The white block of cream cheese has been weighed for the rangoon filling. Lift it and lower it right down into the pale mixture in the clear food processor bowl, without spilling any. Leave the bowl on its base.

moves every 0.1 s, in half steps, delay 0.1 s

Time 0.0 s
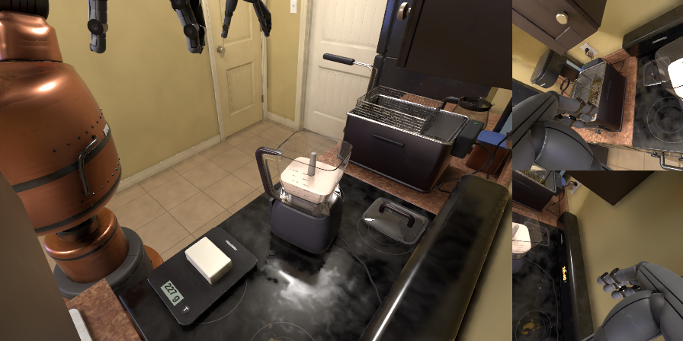C537 R472513321500600500600500500080t513490603i518589604m503590605r489590602e376437323 L491530422500600500400500500081t513510603i518411604m503411605r489410602e402444435

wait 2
R498504502498500500500
R497512504496498499500
R497518508496496497500
R494524509494494497500
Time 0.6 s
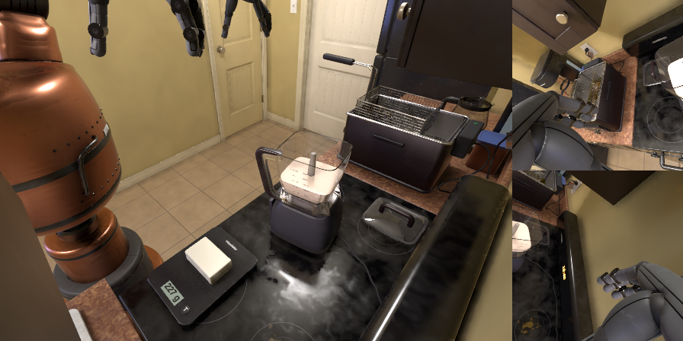C537 R471515322501600498600499501080t513490603i518589604m503590605r489590602e376437323 L491530422500600500400500500081t513510603i518411604m503411605r489410602e402444435

R494532509490494496500 L498498500
R496540511489494496500
R496546513489492494500
R496544513489492496500
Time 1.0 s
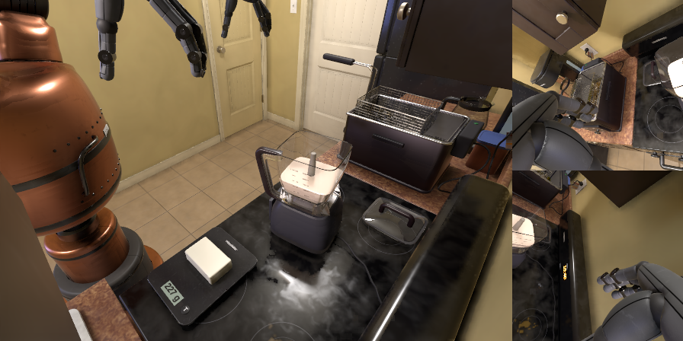C537 R471522324504600492600497506080t513490603i518589604m503590605r489590602e379437325 L491530422500600500400500500081t513510603i518411604m503411605r489410602e402443435

R496536511490492496500
R496530510492494497500
R494532509494496497500
R494534509492494499500
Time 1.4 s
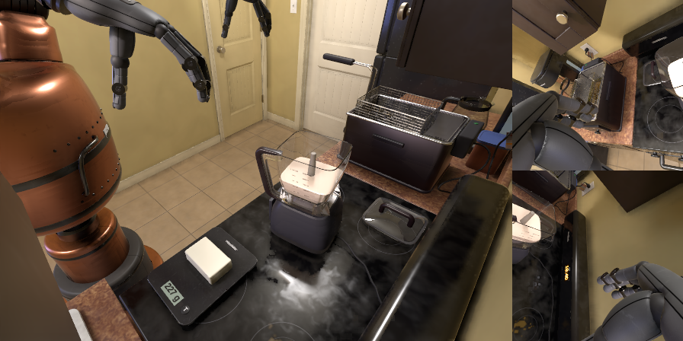C537 R470530326507599486599494511080t513490603i518589604m503590605r489590602e384436332 L491530422500600500400500500081t513510603i518411604m503411605r489410602e402443435

R494540511490492496500
R494544513489492494500
R494550513487492494500
R492562513483490493500
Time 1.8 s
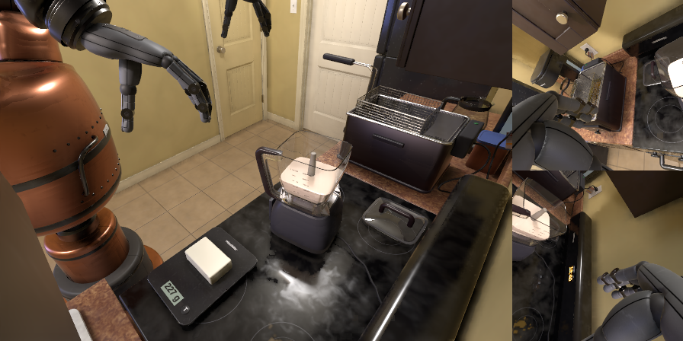C537 R469539329511597480598492518080t513490603i518589604m503590605r489590602e395438351 L491530422500600500400500500081t513510603i518411604m503411605r489410602e402443435

R491574515479486492500
R492582523477486492500e579578607
R489588529477484490500e573594604
R487590530477484490500e565604595
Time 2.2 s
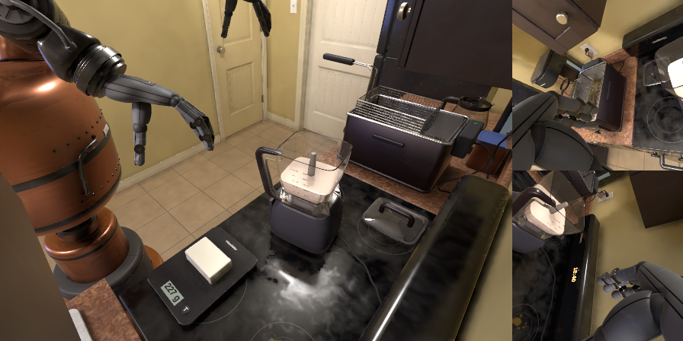C537 R467558333521591465595490530080t513490603i518589604m503590605r489590602e411454373 L491530422500600500400500500081t513510603i518411604m503411605r489410602e402443435

R483592529477484490500
R483590527477484490500
R484590524477484490500
R486590522477484490500
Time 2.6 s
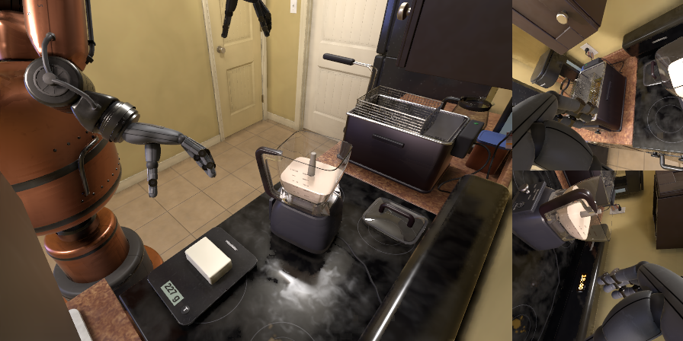C537 R464577339533582454589489543080t513490603i518589604m503590605r489590602e420478388 L491530422500600500400500500081t513510603i518411604m503411605r489410602e402443435

R488588522477484492500e509622552
R490588523477484492500
R490584525479484490500
R490580523481486491500
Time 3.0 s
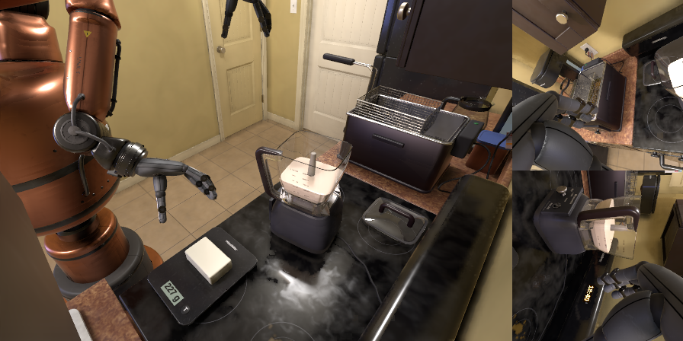C537 R462596343544571445583492555080t513490603i518589604m503590605r489590602e421503398 L491530422500600500400500500081t513510603i518411604m503411605r489410602e402443435

R491576519481486493500
R493572519483486493500
R495568519483488493500e493566493
R495562517485490493500e504548476
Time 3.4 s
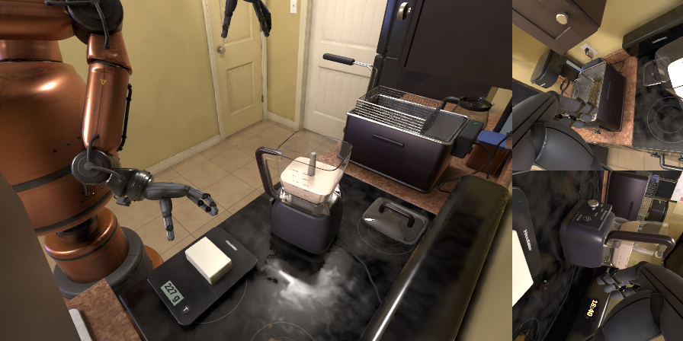C537 R461612347553561441577495564080t513490603i518589604m503590605r489590602e418521400 L491530422500600500400500500081t513510603i518411604m503411605r489410602e402443435

R494556513487490494500e507542471 L500500500
R492550511489490496500e505540472
R494542511490492496500e504532474
R494532511492494497500e503522480
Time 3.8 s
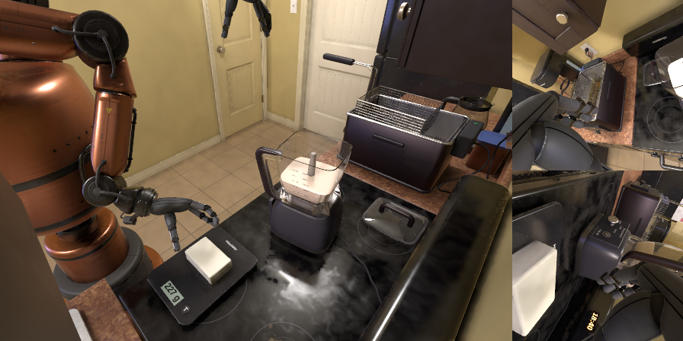C537 R460622350559553440572498569080t513490603i518589604m503590605r489590602e419529394 L491530422500600500400500500081t513510603i518411604m503411605r489410602e402444435

R494524509494496497500e500520486
R495516503496496499500e502512486
R498508502498498500500e507504485
Re506498491
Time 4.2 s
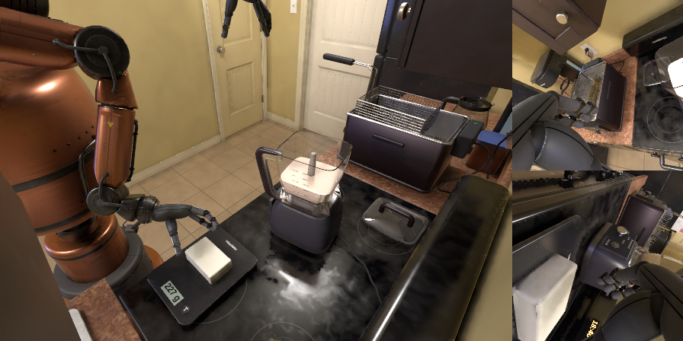C537 R459626351561551439570500571080t513490603i518589604m503590605r489590602e420532391 L491530422500600500400500500081t513510603i518411604m503411605r489410602e402444435

hold
hold
R498500500
hold
hold
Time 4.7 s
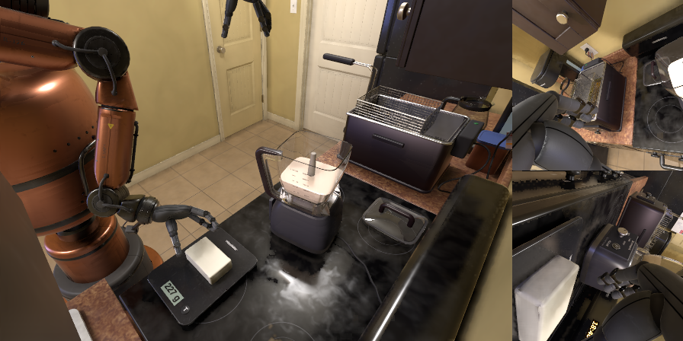C537 R459626351561551439570500571080t513490603i518589604m503590605r489590602e420532391 L491530422500600500400500500081t513510603i518411604m503411605r489410602e402444435

R500502500e503500492
R500504502e507500485
R500510502e507504481
R498518502t500501500r500499500e505510481
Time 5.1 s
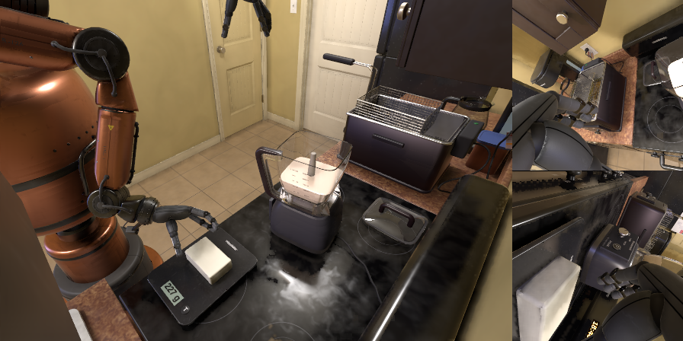C537 R459628351561550439570500571080t513490603i518589604m503590605r489590602e421532388 L491530422500600500400500500081t513510603i518411604m503411605r489410602e402444435

R498524502t500505501i500497501m500498500e501518480
R497526504t500502501m500497500r500497500e502516478
R497526504i500498501r500498500e500520480
R497524504t500501500i500499500m500499500r500497500e500518480
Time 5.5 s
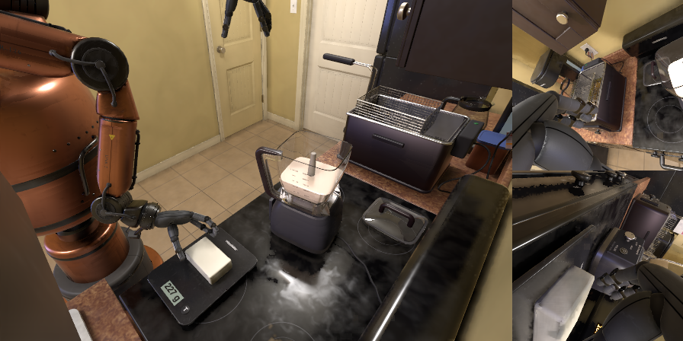C537 R459634352561550439571500571080t513492604i518587605m503587605r490587602e422536384 L491530422500600500400500500081t513510603i518411604m503411605r489410602e402443435

R497522506i500499500m500498500e501516480
R499518504500500500500t500503500i500497500m500497500r500497500e501514480
R500514502t500507501m500498500r500498500e501510482
R500508500t500514502i500497500m500497500r500496500e503504482
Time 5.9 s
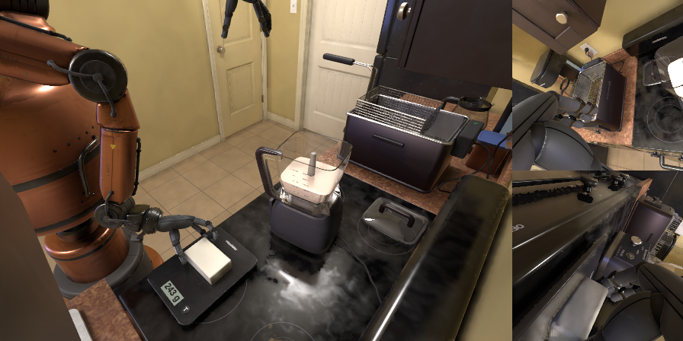C537 R459637353561550439571500571074t512496604i517581607m503585605r490584602e422539380 L491530422500600500400500500081t513510603i518411604m503411605r489410602e402443435

R498504500t500511502i500499500e502504490
Rt501507501r500496500e501500496
Rt501503500i500501499
Rt501505501i500499500
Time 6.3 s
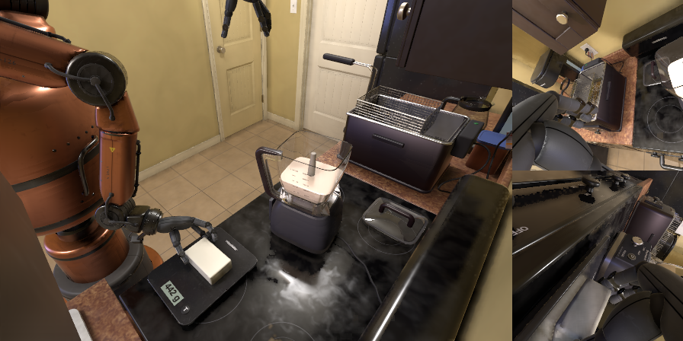C537 R458638352561550439571500571070t512499605i517581607m503583605r490580602e422539378 L491530422500600500400500500081t513510603i518411604m503411605r489410602e402443435

Rt502516501i500493501m500496500
Rt502528499i500486501m500493500
Rt503531498i500484501m500492500
Rt502531497i500483500m500493500r500498500
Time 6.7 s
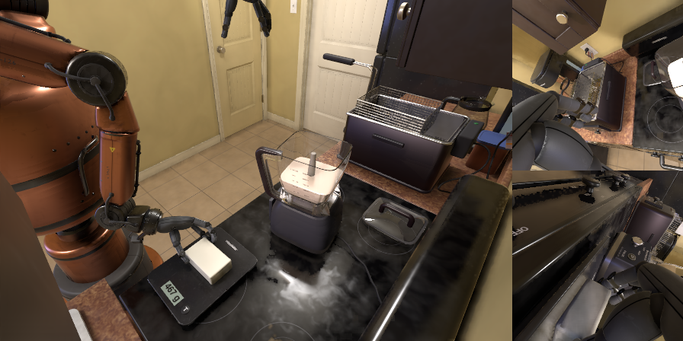C537 R458638352561551439571500571063t512502605i517579607m503577605r490580602e422539378 L491530422500600500400500500081t513510603i518411604m503411605r489410602e402443435

Ri500482500
Rm500496500
Rt503528497m500494500
hold
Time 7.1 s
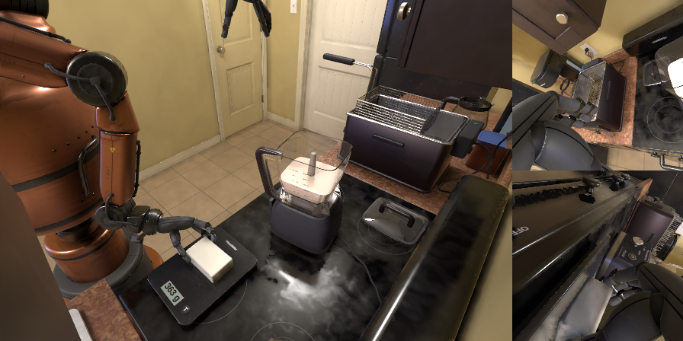C537 R458638352561550439571500571059t512505605i517577607m504577605r490578602e422539378 L491530422500600500400500500081t513510603i518411604m503411605r489410602e402443435

hold
R500496500e505496493
R500492498e508492487
R500484498e511484486
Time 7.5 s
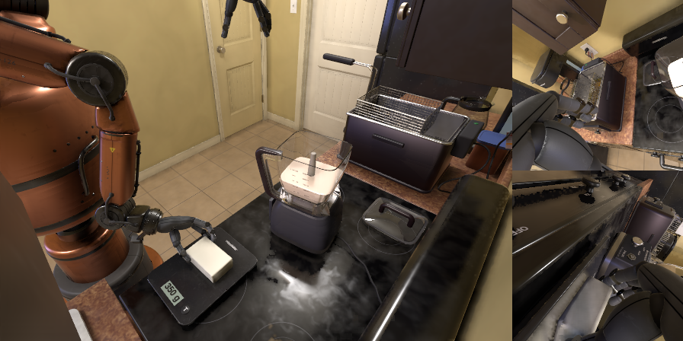C537 R459637352561550439570500571059t513505605i518577607m504578605r490578602e423538377 L491530422500600500400500500081t513510603i518411604m503411605r489410602e402444435

R498478500e513478486
R498472500502502500500
R500470498504504499500
R502470500506504499500
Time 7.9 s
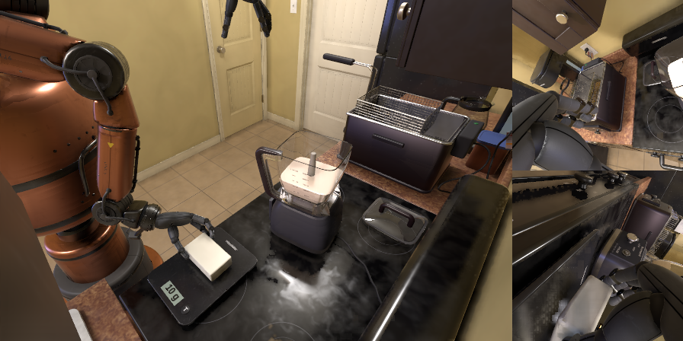C537 R458632352560552439571499570059t514506605i518577607m504578605r490578602e426533375 L491530422500600500400500500081t513510603i518411604m503411605r489410602e402444435

R500474500t500526497m499492500
R500480500504502501500
R500488500
hold
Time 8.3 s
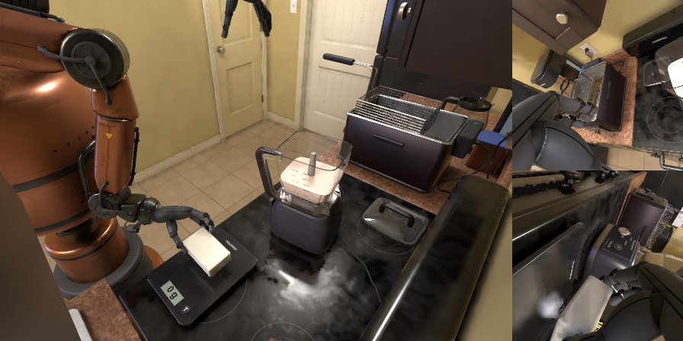C537 R459628352559554440573497569059t514506605i518577607m504577605r490578602e427529375 L491530422500600500400500500081t513510603i518411604m503411605r489410602e402444435

hold
R498498502
hold
Rt499526497m500493500
R500492500502502498500
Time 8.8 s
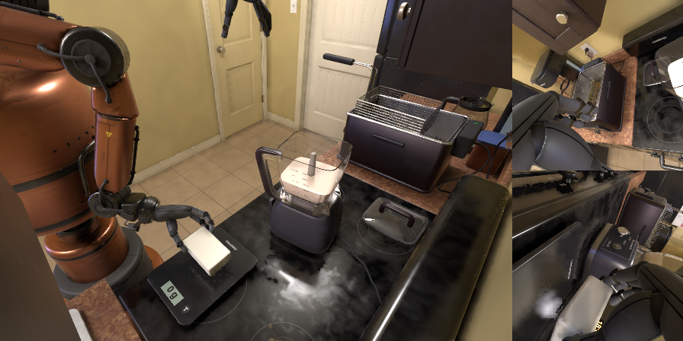C537 R459628352559554440573497569059t514506605i518577607m504577605r490578602e427528375 L491530422500600500400500500081t513510603i518411604m503411605r489410602e402444435

R502484498504504499500
R500478500506504499500
R500472502508506499500
R500468500510508502500
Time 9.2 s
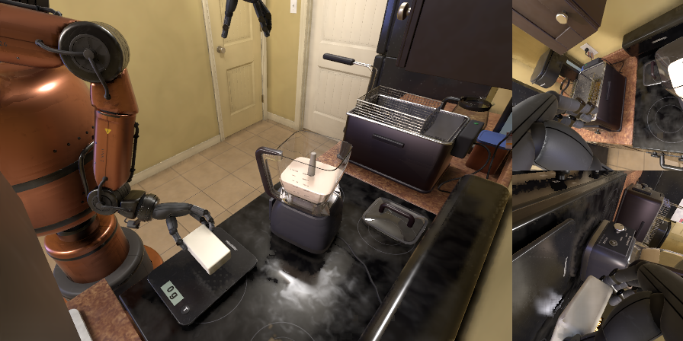C537 R459625352558556441574494567059t514506605i518577607m504578606r490578602e428524374 L491530422500600500400500500081t513510603i518411604m503411605r489410602e402444435

R502466498514508502500
R502466500516510501500
R502466502516510501500
R502466500516512501500
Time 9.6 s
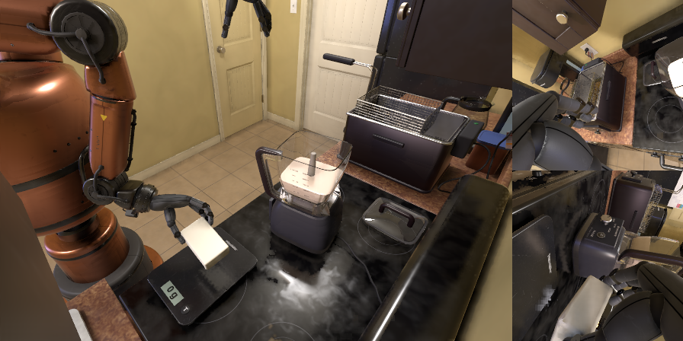C537 R459617352552564444579488559059t514506605i518577607m504578606r490578602e431515371 L491530422500600500400500500081t513510603i518411604m503411605r489410602e402444435

R502466498518512501500
R502464498520512501500
R502464498520514501500
R502464498522514502500
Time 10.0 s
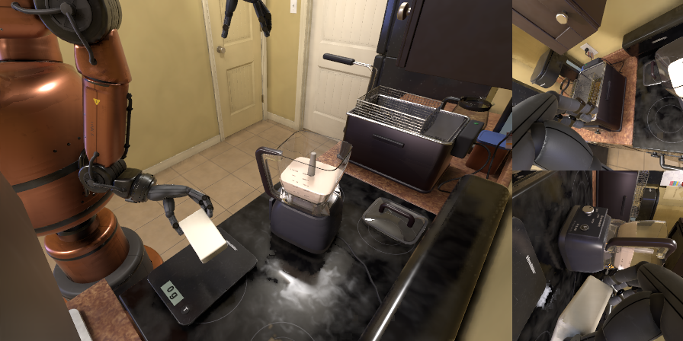C537 R460610352546573449585481549059t513506605i518577607m504578606r490578602e432506367 L491530422500600500400500500081t513510603i518411604m503411605r489410602e402444435

R502464498522514502500
R502464500522514502500
R502466500524516500500
R502468498524516500500
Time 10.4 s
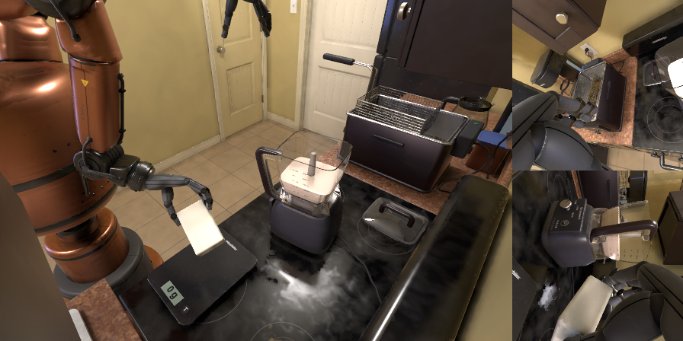C537 R460603353540581458590475535059t513506605i518577607m504578606r490578602e432496360 L491530422500600500400500500081t513510603i518411604m503411605r489410602e402444435

R502468498524516502500t499526497
R504466499526516503500
R504466499526516503500
R506466499526516503500
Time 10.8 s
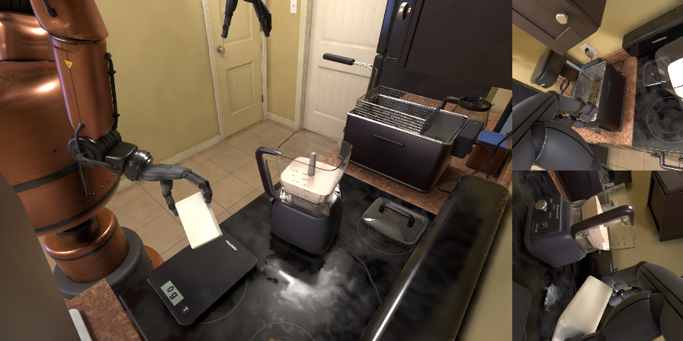C537 R461597352534588468593471521059t512506605i518577607m504578606r490578602e430487353 L491530422500600500400500500081t513510603i518411604m503411605r489410602e402444435

R504468499526516503500
R505466497526518503500
R505464497526518503500
R507466497526516501500
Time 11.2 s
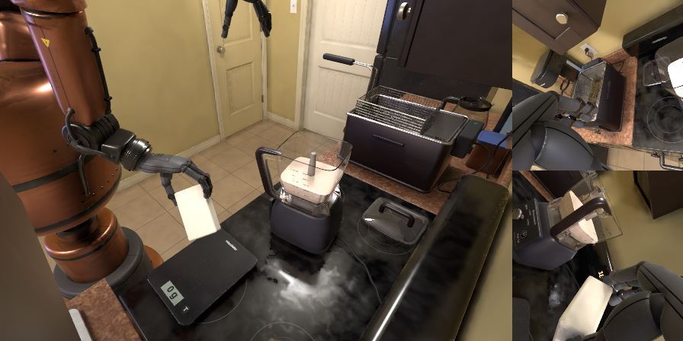C537 R462589352528594484596471501059t512506605i518577607m504578606r490578602e426478346 L491530422500600500400500500081t513510603i518411604m503411605r489410602e402444435

R506466499526516501500
R508466499524516502500
R508466499524516502500t502525497i500483500
R508468499524516502500
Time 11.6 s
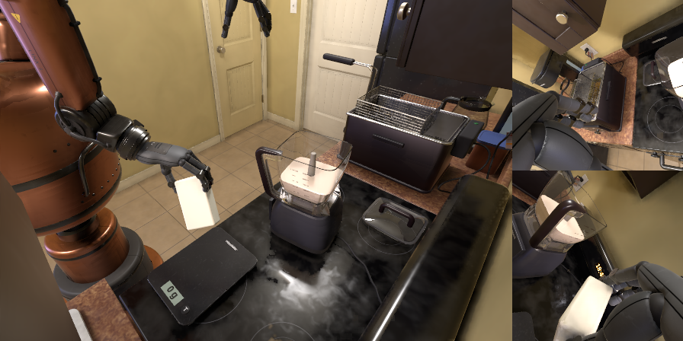C537 R464583352526596497595473486059t512506605i518577607m504578606r490578602e422471339 L491530422500600500400500500081t513510603i518411604m503411605r489410602e402444435

R510466502524514502500
R510466502524514502500
R512466502522514502500
R512466502522514502500
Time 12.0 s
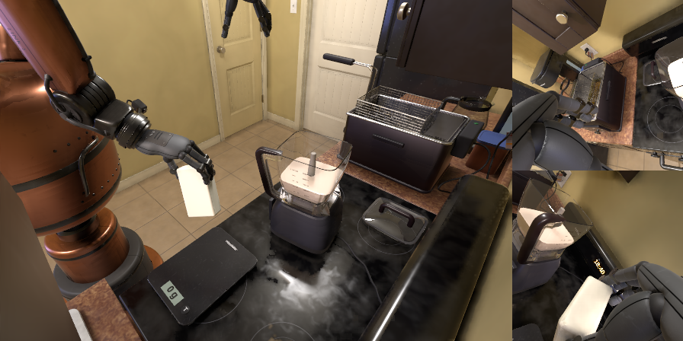C537 R466576353525596513593480469059t512505605i518577607m504578606r490578602e417465334 L491530422500600500400500500081t513510603i518411604m503411605r489410602e402444435

R512466502522514502500
R512468502520514501500t503526497i499484500
R512470502518512501500
R514470502518510501500
